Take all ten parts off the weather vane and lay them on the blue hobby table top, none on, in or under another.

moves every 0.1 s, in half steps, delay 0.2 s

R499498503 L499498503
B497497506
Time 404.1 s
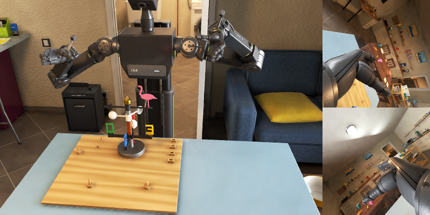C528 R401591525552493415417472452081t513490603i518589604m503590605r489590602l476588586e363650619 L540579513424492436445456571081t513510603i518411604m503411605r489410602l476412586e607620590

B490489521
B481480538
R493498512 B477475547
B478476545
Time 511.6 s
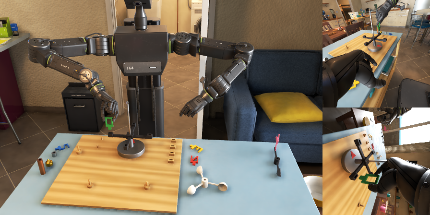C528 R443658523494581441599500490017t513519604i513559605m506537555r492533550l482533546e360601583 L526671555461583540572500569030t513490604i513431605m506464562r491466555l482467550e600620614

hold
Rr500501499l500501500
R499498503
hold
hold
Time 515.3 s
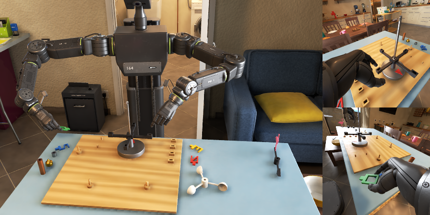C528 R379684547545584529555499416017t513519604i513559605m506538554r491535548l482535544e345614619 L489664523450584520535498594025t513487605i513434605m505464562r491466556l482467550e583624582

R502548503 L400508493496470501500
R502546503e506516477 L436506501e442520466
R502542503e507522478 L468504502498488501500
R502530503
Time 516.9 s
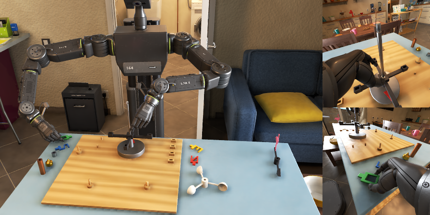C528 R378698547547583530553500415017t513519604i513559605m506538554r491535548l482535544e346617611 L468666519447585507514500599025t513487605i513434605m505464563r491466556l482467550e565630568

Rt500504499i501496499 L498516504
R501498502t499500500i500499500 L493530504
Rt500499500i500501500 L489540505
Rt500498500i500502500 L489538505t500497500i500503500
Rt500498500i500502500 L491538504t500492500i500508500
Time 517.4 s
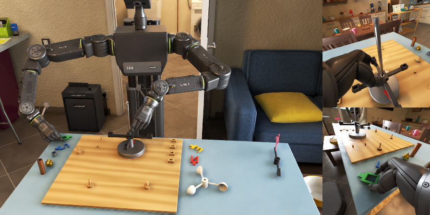C528 R378698547547583530553500415018t513518604i513559605m506538554r491535548l482535544e346617611 L467669520447585507514500599025t513487605i513434605m505464563r491466556l482467550e564631568

R500494500t500497500i500503500 L491534504t500488500i500512500
R495478496t500492500i500509500m500499503r500500502l500500501 L495524503t500497500i500503500r500500499l500500499
R487456492i500507500m500499506r500500503l500498504 Lt500492498i501508498m500500498r500500498l500500498
R489436490t500495500m500499506r500499503 Lt501488496i502513496m500500497
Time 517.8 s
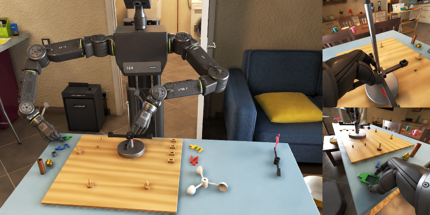C528 R378697547547583530553500415022t513516604i513562605m506538554r491535548l482535544e346617611 L465675520447585507514500599014t513479605i513441606m505464562r491466556l482467550e562635569

R493422493t500499500m500500505r500498503l500500503 Lt500486496i502515496r500500498l501500498
R508404497t500495500i500506500r500498503l501500501 Lm500500497r500500498l501499498
R521390503t500491500i500510500m500500502l501500501 Lm500500497r500500498
R530380506r500500502l500500501 Lt500487497r500500498l501500498
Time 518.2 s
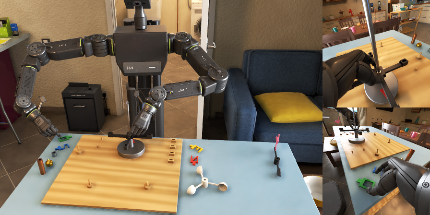C528 R376688546547583529553500415030t513510604i513568605m506536561r492534552l481534548e345615614 L465675520447585507514500599013t514478604i513442605m505464560r491466554l482467548e562636569

R534380509l500500501 L501500502m500500497r500500498l500500498
R533394510l500500501 L501488502
R527414509r500501501 L501474502m500500497r500500498l500500498
R518444505 L501452502t500489497i501512497r500500498
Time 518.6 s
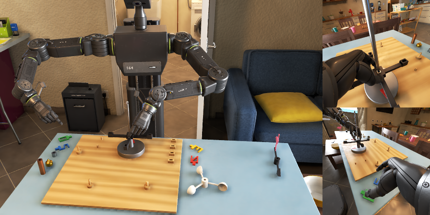C528 R381669546547583529553500415044t513501604i513578605m506536562r492533554l482534549e344613622 L465675520447585507514500599013t514478604i513442605m506464556r492466551l482466546e562636569

R510470505 L502432503t501490498i501510498l500499498e505462490
L502418503t501495499i501506499m500499499r500499498e506452487
L502406503i501506499e506446487
L502402503t501493498i501508498e504448488
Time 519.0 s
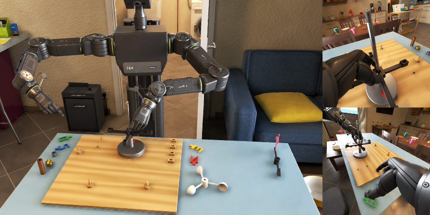C528 R383661547547583529553500415044t513501604i513578605m506536562r492534555l482533549e344612625 L465668520448585507513500599013t512478604i513442605m506464554r492466549l482466544e562633568

L502398503t501491498i501509498r500499499e498444487
L502398503t501490497i501511497e497446488
L502398503t501488497i501512497e498444489
L501398504t501487497i501514496
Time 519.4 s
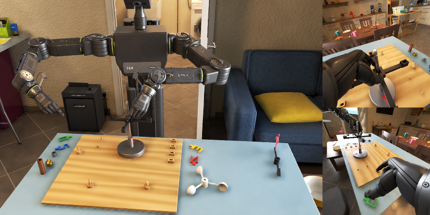C528 R383660547547583530553500415044t513501604i513578605m506536562r492534555l482533549e344612625 L465653520447585507513500599014t513479604i513442605m506463553r492465548l482465543e563625566

L502400503t502486497i502514496r500499499
L502406503m500499499
L502418503
L502444503
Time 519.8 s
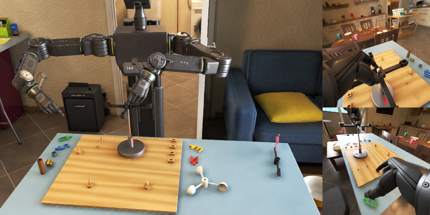C528 R383660547547583530553500415044t513501604i513578605m506536562r492534555l482533549e344612625 L465637520447585507513500599014t513479604i512442605m506463553r492464547l482465543e562616564

hold
hold
L501494502
hold
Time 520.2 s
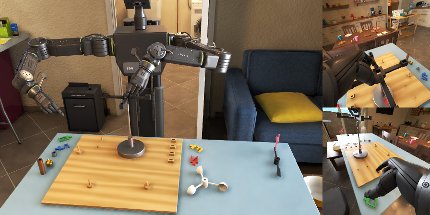C528 R383660547547583530553500415044t513501604i513578605m506536562r492534555l482533549e344612625 L465628520448585507513500599014t513478604i513442605m505462552r492464547l482465543e562611564

hold
hold
hold
R504498502
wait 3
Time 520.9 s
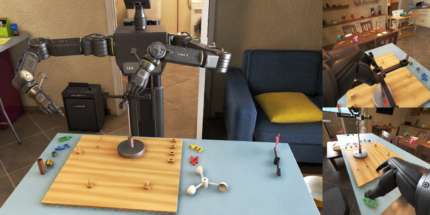C528 R384660547547583530553500415044t513501604i513578605m506536562r492534555l482533549e344612625 L465628520447585507514500599014t513478604i513442605m505462552r492464547l482465543e561611564

L533496500
L567494497
L605494493e575500549
L630494492
L645502489500498500500
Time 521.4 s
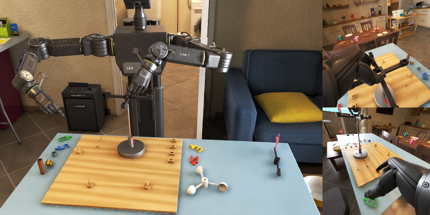C528 R383660547548583530553500415044t513501604i513578605m506536562r492534555l482533549e344612625 L468628520448585507513500599014t513478604i513442605m505462552r492464547l482465543e564611565

L648510490
R501498502 L645526489
L644538490
L641552489
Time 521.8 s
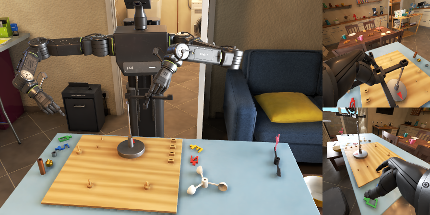C528 R384660547547583530553500415044t513501604i513578605m506536562r492534555l482533549e344612625 L490628517447585507513500599014t513478604i513442605m505462552r492464547l482465543e579612576

L637562490500498500500e552516576
L634570489
L632572490
L630576492
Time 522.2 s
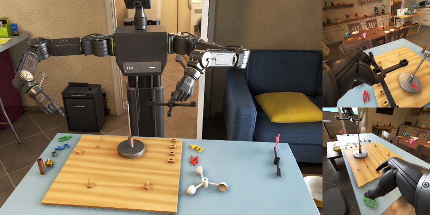C528 R384660547547583530553500415044t513501604i513578605m506536562r492534555l482533549e344612625 L512636514447585507513500599014t513478604i513442605m505462552r492464547l482465543e589616589

L630576492499498498500
L629576490
L629576490
L629576490502498499500
